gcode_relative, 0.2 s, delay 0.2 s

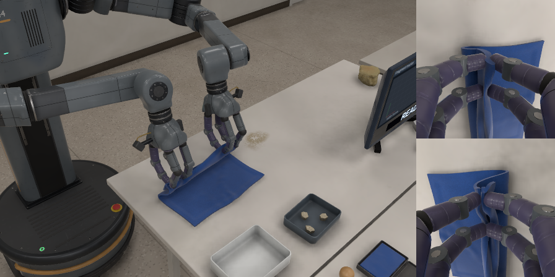R 677 142 803, 26 1 -97, -97 -4 -26, 2, tips 22 -14 174, 22 7 172, -22 6 172, -22 -6 172. L 662 348 801, 26 1 -96, 96 3 26, 0, tips 22 13 173, 22 -7 172, -22 -10 172, -22 11 172. Camera 1358 -333 1579, -60 52 -61, 65 76 0

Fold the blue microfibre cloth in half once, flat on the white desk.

T1 G91 G1 X0.0 Y0.0 Z0.0 A0.0 B0.0 C0.0 S0.0
T2 G91 G1 X0.4 Y0.1 Z-0.5 A0.0 B0.0 C0.0 S0.0
